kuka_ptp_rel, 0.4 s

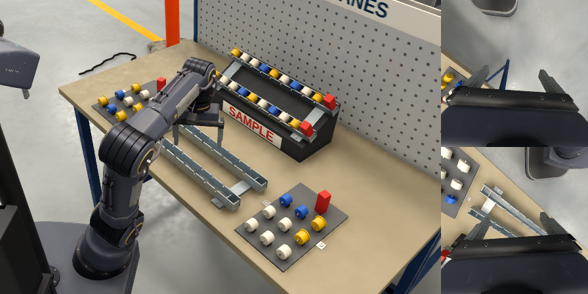R joints 27 -16 7 95 -17 94 -23, 267 -394 217, 0 0 -100, 0 100 0, 110. L joints -12 17 -1 75 -19 92 11, 461 235 202, 0 0 -100, 0 100 0, 110. Torso joints 430. Base. Camera -706 -477 1025, 76 1 -65, 6 -100 4

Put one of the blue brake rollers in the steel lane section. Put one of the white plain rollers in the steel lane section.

R: PTP_REL {A1 -0.03, A2 -0.09, A3 0.04, A4 0.19, A5 0.02, A6 -0.08, A7 0.10}
L: PTP_REL {A1 0.07, A2 0.00, A3 -0.03, A4 0.02, A5 0.00, A6 -0.06, A7 -0.08}
SET_base({forward 24.1, left -9.2, turn_left -7.26})
